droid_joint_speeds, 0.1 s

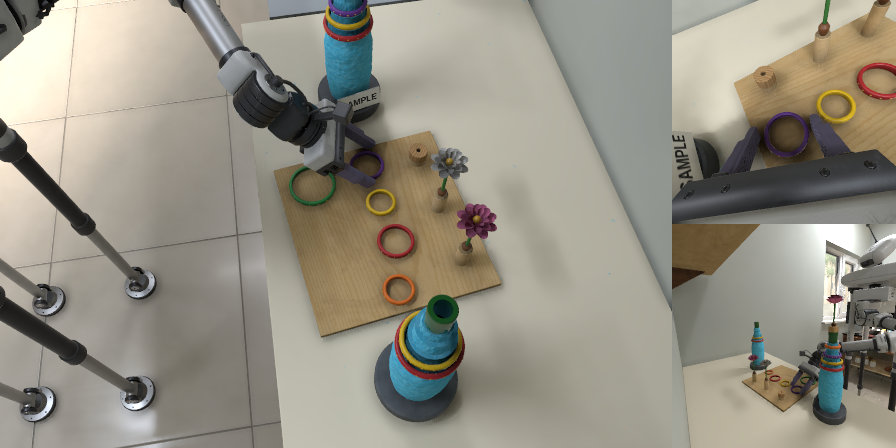R joints -58 85 109 121 149 56 -74, 790 -45 25, 70 -12 -70, -18 -98 0, 70. Torso joints 636. Camera 682 -585 817, 4 47 -88, 99 -14 -3

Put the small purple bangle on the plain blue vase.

[0.02, 0.02, -0.01, -0.01, -0.08, 0.02, 0.02, 0.38, 0.000]
